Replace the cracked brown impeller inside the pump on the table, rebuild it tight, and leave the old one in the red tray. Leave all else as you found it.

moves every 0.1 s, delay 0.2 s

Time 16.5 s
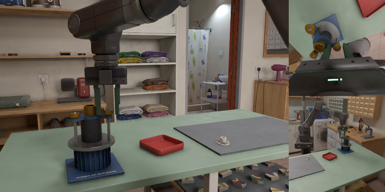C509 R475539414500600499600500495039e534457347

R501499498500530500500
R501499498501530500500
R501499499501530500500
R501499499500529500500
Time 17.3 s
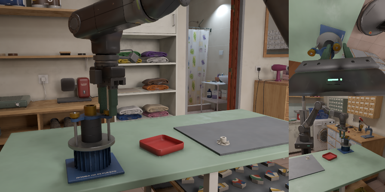C509 R475539414500600499555500417039e534456347

R501499499500530500500
R501499499500530500500
R501499499500530500500
R501499499500529500500
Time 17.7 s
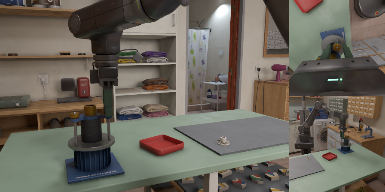C509 R475539414500600499512499401039e534456347

R501499499500529500500
R501499499500530500500
R501499499500530500500
R501499499500530500500
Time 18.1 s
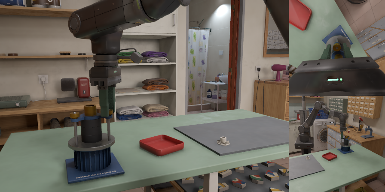C509 R474539415499600500466499406039e534456347

R501499499500530500500
R501499499500530500500
R502499499500530500500
R502499499500529500500
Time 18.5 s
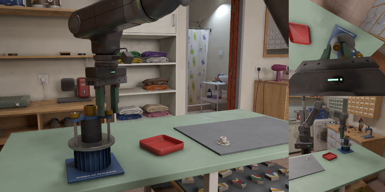C509 R475539415500600500427499431039e534456347

R501499499500525500500
R500499499500513500500
hold
hold
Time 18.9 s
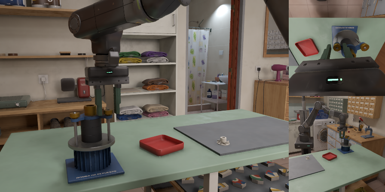C509 R475539415500600500408500460039e534456347

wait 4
R501499499500500500495
hold
hold
R501499500500500501495
hold
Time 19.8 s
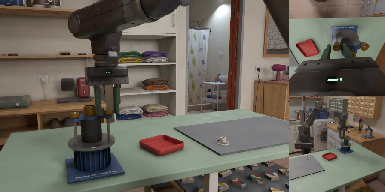C509 R475539415500600500409500460035e534456347

R502499499500500500495
hold
R501499499500500500495
hold
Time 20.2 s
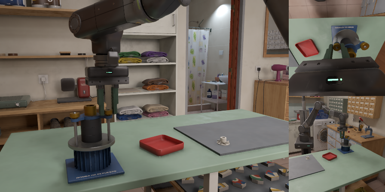C509 R475539415499600500409499460026e534456347

hold
R501499499500500500505
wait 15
R501499499500494500500
R501499499500479500500
R501499499500466500500
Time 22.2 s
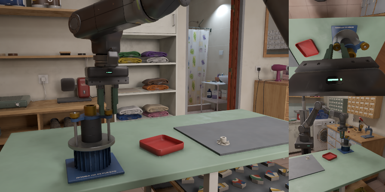C509 R475539415499600500409499458025e534456347

R501499499500462500500
R501499499500462500500
R501499498500461500500
R501499498500461500500
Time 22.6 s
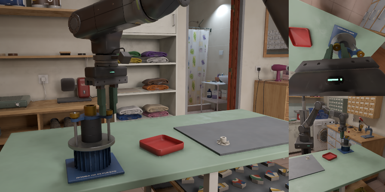C509 R474539415500600499440499420025e534457347

R501499499500462501500
R501499499500462501500
R501499499500461500500
R501499499501461500500
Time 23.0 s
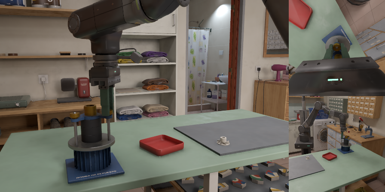C509 R474539415500600499489499401025e534456347

R501499499501462500500
R501499499500462500500
R501499499500461500500
R501499499500461501500
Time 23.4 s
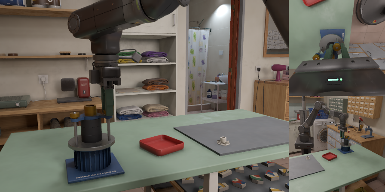C509 R474539414500600499553499415025e534457347

R501499499500462501500
R501499499500462500500
R501499499500461500500
R501499499500461500500
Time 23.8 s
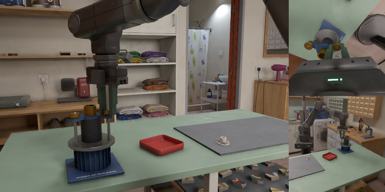C509 R475539414500600499591499460025e534457347

R501499499500461500500
R501499499500462501500
R501499499500468501500
R501499499500483500500
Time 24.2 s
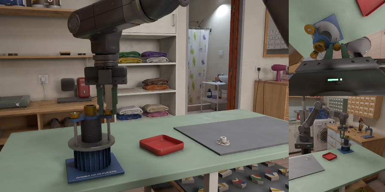C509 R475539414501600499599499511025e534457347

hold
hold
R501499499500500500500
hold
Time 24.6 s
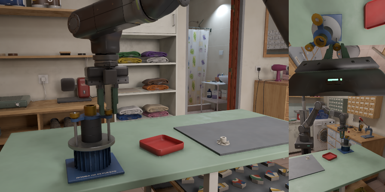C509 R475539414501600499592500540025e534456347

R501498499
hold
hold
R501497499
hold
R501499499
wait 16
R501499499500500500515
R501499499500500500514
hold
hold
hold
hold
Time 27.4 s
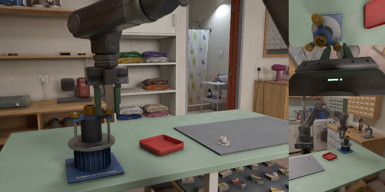C509 R475539414501600499592500540039e534457347

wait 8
R501499499500506500500
R501499499500518500500
R501499499500527500500
R501499499500530500500
R501499500500530500500
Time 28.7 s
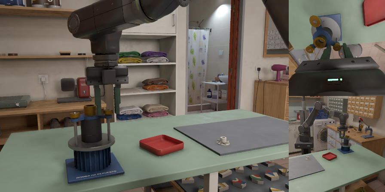C509 R475539414501600499597499522039e534457347

R501499500500529500500
R501499499500529500500
R501499499501530500500
R501499499501530500500
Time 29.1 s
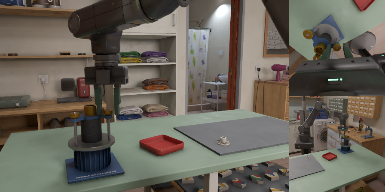C509 R475539414500600498597499477039e534457348

R501499499500530500500
R501499499500530500500
R501499499500530500500
R501499499500530500500
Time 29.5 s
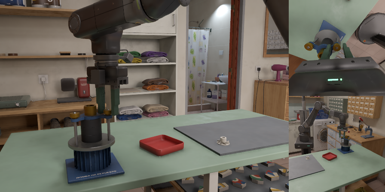C509 R475539414500600499576499435039e534456347

R501499499500530500500
R501499499500529500500
R501499499500529500500
R501499499500530500500
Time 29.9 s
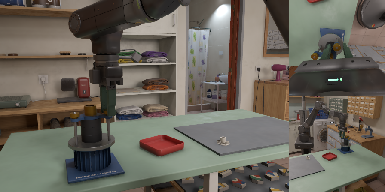C509 R475539414500600499544499410039e534456347

R501499499500530500500
R501499499500530500500
R501499499500530500500
R500499499500530500500
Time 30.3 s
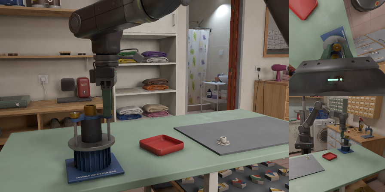C509 R475539415499600499493499400039e534456347

R501499499500530500500
R501499499500529500500
R501499499500529500500
R501499499500530500500
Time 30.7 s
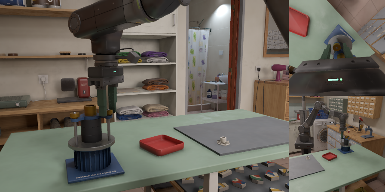C509 R474539415499600500449499414039e534456347

R502499499500530500500
R502499500500530501500
R501499500500524501500
R501499499500512500500
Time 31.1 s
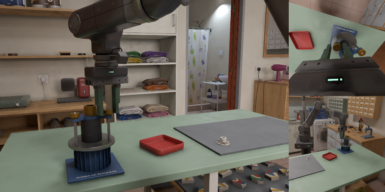C509 R475539415499600500416499446039e534456347

hold
R500499498
hold
hold
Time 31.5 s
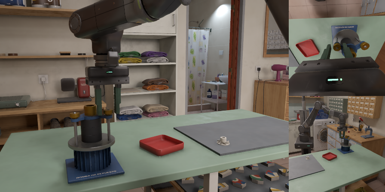C509 R475539415499600500408499460039e534456347

hold
hold
R501499499500500500495
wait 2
R501499499500500500495
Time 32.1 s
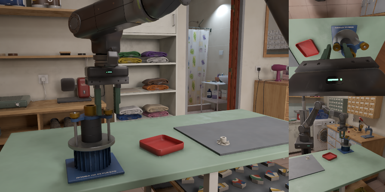C509 R474539415499600500408499460034e534456347

hold
R501499499500500500495
hold
R501499499500500500495
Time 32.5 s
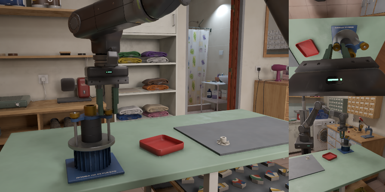C509 R475539415499600500408499460025e534456347

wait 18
R500499499500492500500
R500499499500477501500
R501499499500465501500
R501499499500461500500
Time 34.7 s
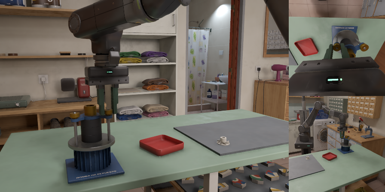C509 R475539415499600500416499446025e534456347

R501499499500461500500
R501499499500462501500
R501499499500462501500
R501499499500461500500
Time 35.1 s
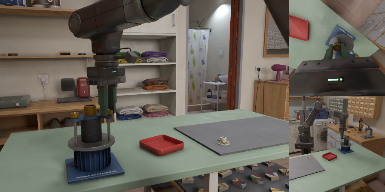C509 R475539415499600499461499408025e534456347

R501499499500461500500
R501499499500462500500
R501499499500462501500
R501499499500461501500
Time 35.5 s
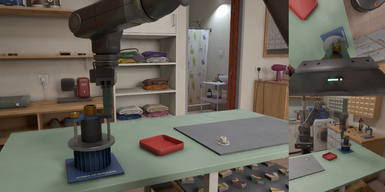C509 R475538414500600499520499402025e534456347

R501499499501461500500
R501499499501462500500
R501499499500462500500
R501499499500461500500
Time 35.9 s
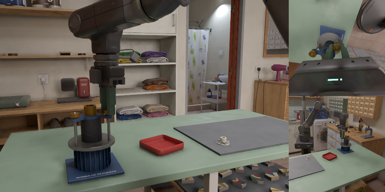C509 R475538414500600499566499425025e534456347

R501499499500461500500
R501499499500462501500
R501499499500462501500
R501499499500461500500
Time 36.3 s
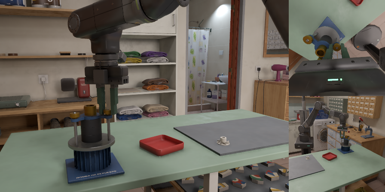C509 R475538414500600499598499483025e534457347

R501499499500461500500
R501499499500469500500
R501499499500485500500
hold
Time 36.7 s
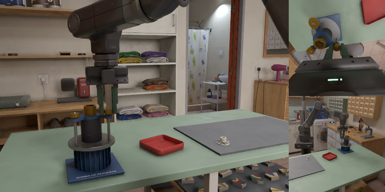C509 R475538414501600499593499537025e534457347

hold
R501499499500500500500
hold
R501498499
hold
R502497499
hold
R501499499
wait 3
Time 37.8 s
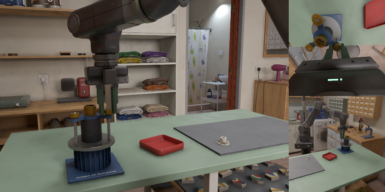C509 R475538414501600499592499540025e534457347

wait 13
R501499499500500500515
R501499499500500500514
hold
hold
hold
hold
hold
hold
hold
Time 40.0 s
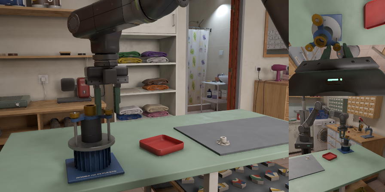C509 R475538414501600499592499540039e534457347

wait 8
R501499499500505500500
R501499499500517500500
R501499499500526500500
R501499499500529500500
R501499499500530500500
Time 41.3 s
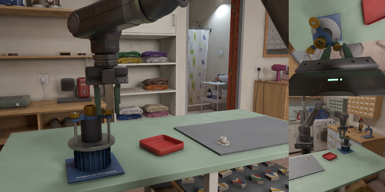C509 R475538414501600499598499518039e534457348

R501499499500530500500
R501499499500530500500
R501499499501530500500
R501499499501530500500
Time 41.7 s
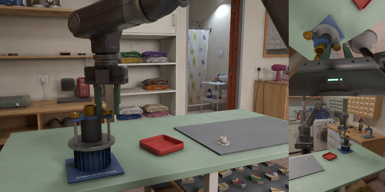C509 R475538414500600498596499472039e534457348

R501499499500530500500
R501499499500529500500
R501499499500529500500
R501499499500530500500
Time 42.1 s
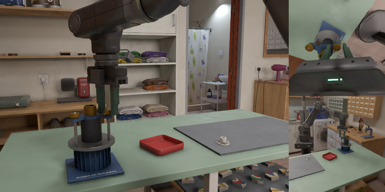C509 R475538414500600499577499436039e534456347

R501499499500530500500
R501499499500530500500
R501499499500530500500
R501499499500530500500
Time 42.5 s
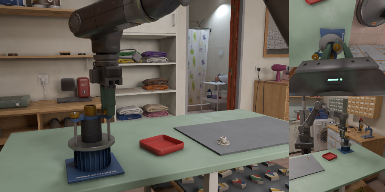C509 R475538414499600499540499408039e534456347

R501499499500530500500
R501499499500529500500
R501499499500529500500
R501499499500530500500
